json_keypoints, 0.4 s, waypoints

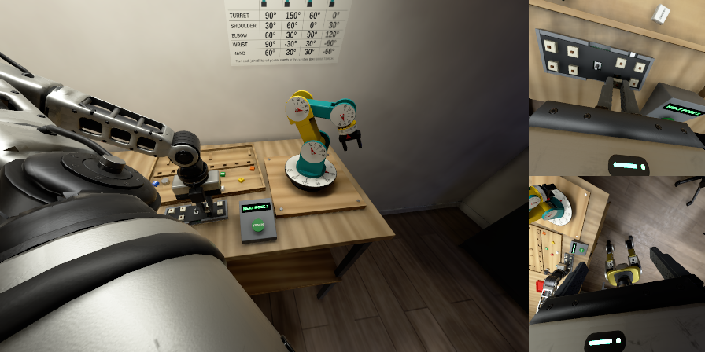R 402 -41 536, 0 0 -100, 0 -100 0, 110. L 203 405 56, 0 1 -100, 83 -56 0, 14. Base. Head 45 43. Camera 99 59 480, 52 52 -68, 71 -71 0
{"right": {"points": [401.6, -40.7, 656.0, 401.7, 24.4, 536.0, 401.7, -105.6, 535.9]}, "left": {"points": [202.7, 404.0, 175.9, 217.2, 394.9, 55.9, 188.6, 414.2, 55.9]}, "base": [0.0, 0.0, 0.000], "head": [0.784, 0.751]}

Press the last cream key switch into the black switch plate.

{"left": {"points": [202.1, 403.3, 165.5, 214.2, 395.9, 45.5, 190.6, 411.7, 45.5]}, "base": [-0.1, 0.0, 0.000]}
